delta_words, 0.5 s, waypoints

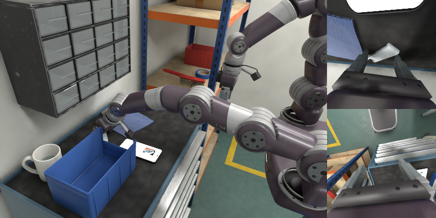R 260 426 761, 0 100 0, -42 0 -91, 94. L -218 584 733, -44 83 35, -62 1 -79, 73. Camera 604, 3 53 85, 100 -6 0

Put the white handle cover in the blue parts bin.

R right 0 L left 1 near 1 tipaway 0 close 46
